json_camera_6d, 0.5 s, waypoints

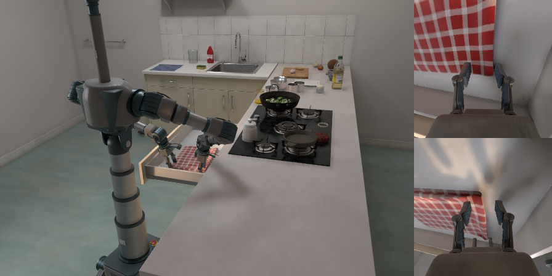R -30 180 1998, -8 77 64, -32 58 -75, 49. L -207 155 2067, 30 81 51, -31 59 -75, 49. Base. Camera 1792, -4 -91 -42
{"right": {"position": [-0.030, 0.180, 1.998], "rotation": [0.943, 0.265, -0.200, -0.321, 0.584, -0.745], "gripper": 0.049}, "left": {"position": [-0.207, 0.155, 2.067], "rotation": [0.902, -0.067, -0.427, -0.310, 0.589, -0.747], "gripper": 0.049}, "base": [0.000, 0.000, 0.000]}

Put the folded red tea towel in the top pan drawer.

{"right": {"position": [-0.023, -0.008, 1.959], "rotation": [0.942, 0.271, -0.200, -0.326, 0.586, -0.742], "gripper": 0.051}, "left": {"position": [-0.203, -0.029, 2.019], "rotation": [0.900, -0.072, -0.430, -0.311, 0.585, -0.749], "gripper": 0.051}, "base": [0.000, 0.000, 0.000]}
